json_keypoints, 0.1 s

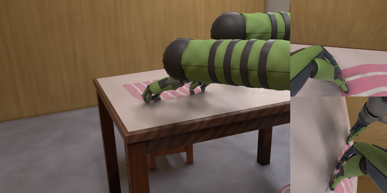R 603 -363 13, 51 -44 -74, 63 78 -4, 22, tips 14 13 146, 15 65 143, 6 36 77. L 740 -207 11, 51 -45 -74, -64 -77 2, 20, tips 19 -13 147, 16 -61 142, 7 -34 72. Camera 176 857 452, 46 -82 -33, -88 -47 -7
{"right": {"points": [542.2, -310.0, 102.0, 589.7, -379.7, 14.0, 616.4, -346.7, 12.5], "thumb": [14.5, 13.3, 146.4], "index": [15.3, 65.2, 143.1], "middle": [6.4, 36.3, 76.8]}, "left": {"points": [678.8, -153.3, 99.5, 727.3, -222.1, 11.7, 752.6, -191.7, 10.8], "thumb": [18.8, -13.1, 146.8], "index": [16.0, -60.8, 141.6], "middle": [6.6, -34.5, 72.3]}}

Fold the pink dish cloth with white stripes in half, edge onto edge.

{"right": {"points": [543.1, -309.1, 105.4, 587.7, -381.6, 17.1, 619.4, -342.6, 15.4], "thumb": [15.0, 7.1, 145.9], "index": [15.3, 74.4, 143.6], "middle": [6.4, 33.3, 80.3]}, "left": {"points": [679.8, -153.4, 91.9, 727.6, -221.5, 3.2, 752.8, -191.3, 2.3], "thumb": [14.8, -15.3, 146.9], "index": [15.0, -65.8, 143.6], "middle": [6.6, -33.5, 76.4]}}
